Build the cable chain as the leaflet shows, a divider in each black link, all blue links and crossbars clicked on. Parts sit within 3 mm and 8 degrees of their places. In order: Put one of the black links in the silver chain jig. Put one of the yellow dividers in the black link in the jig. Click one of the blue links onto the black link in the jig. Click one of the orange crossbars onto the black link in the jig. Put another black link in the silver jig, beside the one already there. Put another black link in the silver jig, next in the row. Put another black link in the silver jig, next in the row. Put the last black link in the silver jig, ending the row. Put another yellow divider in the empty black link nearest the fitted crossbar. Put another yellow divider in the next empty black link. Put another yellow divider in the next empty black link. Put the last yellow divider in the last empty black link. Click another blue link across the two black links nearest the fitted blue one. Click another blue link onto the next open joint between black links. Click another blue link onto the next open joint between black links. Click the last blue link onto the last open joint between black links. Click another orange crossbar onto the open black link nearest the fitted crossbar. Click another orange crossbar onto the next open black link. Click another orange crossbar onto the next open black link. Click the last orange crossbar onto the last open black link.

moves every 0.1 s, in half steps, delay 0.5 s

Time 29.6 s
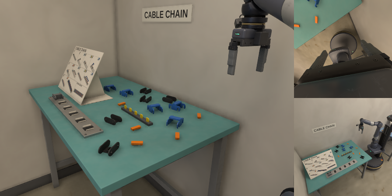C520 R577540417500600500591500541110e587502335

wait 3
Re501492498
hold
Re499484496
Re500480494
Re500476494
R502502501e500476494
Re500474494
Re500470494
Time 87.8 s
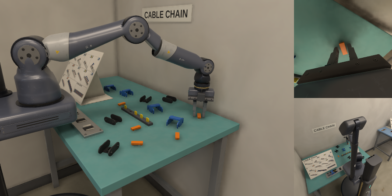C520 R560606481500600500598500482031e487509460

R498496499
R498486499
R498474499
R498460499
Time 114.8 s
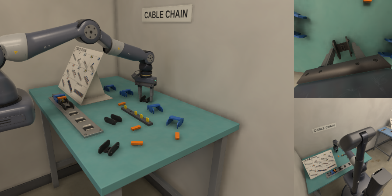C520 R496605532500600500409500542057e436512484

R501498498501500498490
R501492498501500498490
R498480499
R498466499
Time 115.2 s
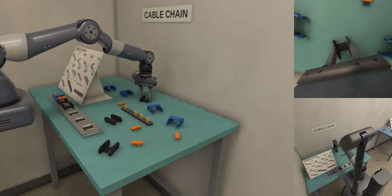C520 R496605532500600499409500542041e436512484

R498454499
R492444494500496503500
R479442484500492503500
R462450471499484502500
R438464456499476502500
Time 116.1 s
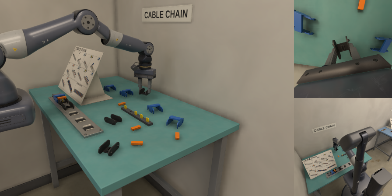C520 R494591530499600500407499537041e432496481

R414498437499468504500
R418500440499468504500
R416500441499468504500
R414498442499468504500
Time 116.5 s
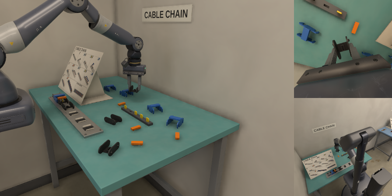C520 R477587518498600499401499515041e423476475

R411498445499470504500
R410498447499468504500
R410498449499468504500
R409500451499468504500
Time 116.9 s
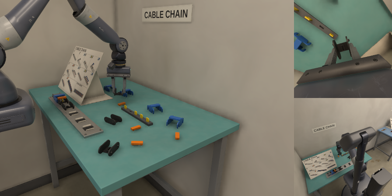C520 R459587505496600498401496490041e415464469

R410502454499470504500
R413506456499472504500
R425514463499474504500
R446524472500480503500
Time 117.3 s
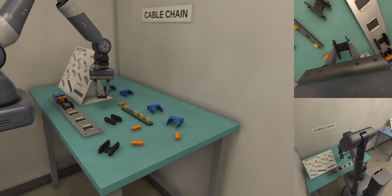C520 R439587493495600496406494466041e407456465

R471532483500488503500
R486536492
R498534499
R501526498
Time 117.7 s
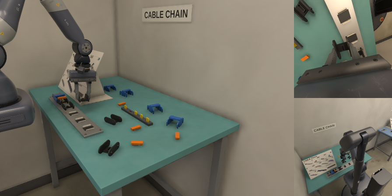C520 R420588483493600494416491446041e400452463

R501518498
R500510500
R500504500
hold
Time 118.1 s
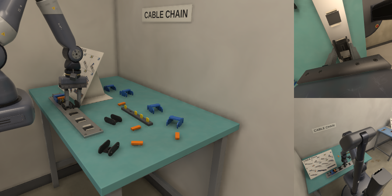C520 R414596480492599494421490440041e404456468

hold
hold
hold
hold
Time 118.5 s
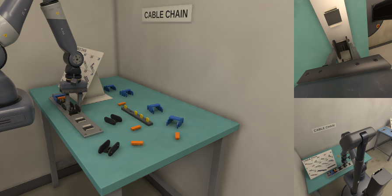C520 R414599480492599494421490440041e406458470

R502504501
R502508501
R503510500500498500500
R501508498
R496504495
R492502494501500498500
R494502495507500490500
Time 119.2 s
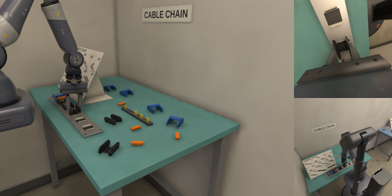C520 R415600480492599494421490440041e407459470

R498504496511500486500
R500504497507500490500
R500504500
hold
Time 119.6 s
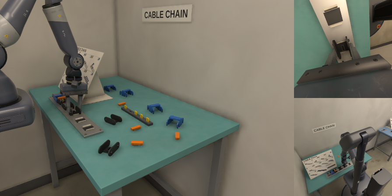C520 R414602480493600494421491439041e407460471

hold
R500500500
R501500498502500501516
hold
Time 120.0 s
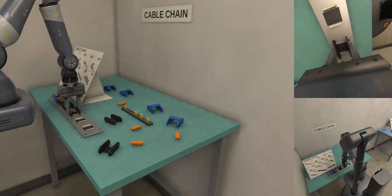C520 R414602480500600500421500439041e407459471

hold
hold
R498496499
R498490499
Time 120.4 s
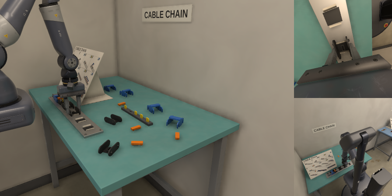C520 R414602480500600500421500439049e407459471

R500480500
R500468500
R501460496
R511458483500506500500
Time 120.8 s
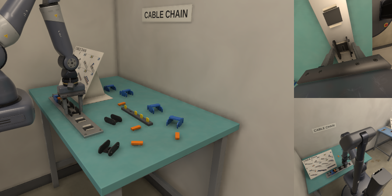C520 R414602480499600500421500439057e407459471

R523458467500514500500
R538470446500522500500
R553482427500530500500
R561494416500534500500
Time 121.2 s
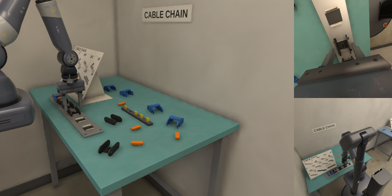C520 R414596480500600500421500439057e402454466

R565498414498534499500
R563500414498534499500
R563500414498536499500
R563500414497536500500
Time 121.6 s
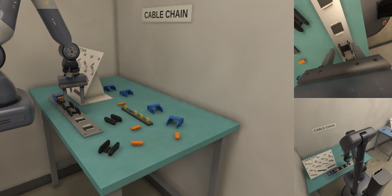C520 R424589466499600501410500456057e402449454

R565500414497536500500
R564500416498534499500
R564502413498534499500
R563500414498534499500
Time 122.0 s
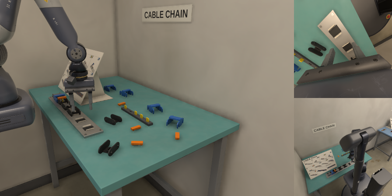C520 R436589450500600501403500477057e409450442

R564502416498534499500
R563504417498534499500
R555508424498532499500
R543518440498524499500
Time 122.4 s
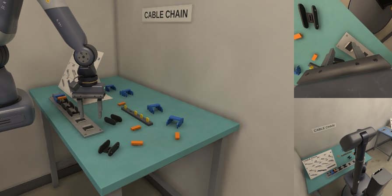C520 R451589432499600500400499504057e415453430

R528524463500516500500
R515522484
R504518495
R498510499498500499500
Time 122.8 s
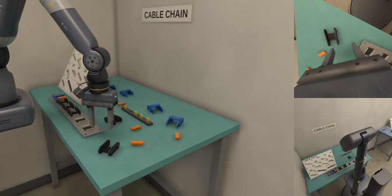C520 R464590414500600500404500529057e421458420

R499504502
R499502502
hold
hold
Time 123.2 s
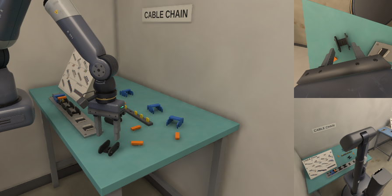C520 R468595408500600500407499536057e426463416

hold
hold
hold
hold
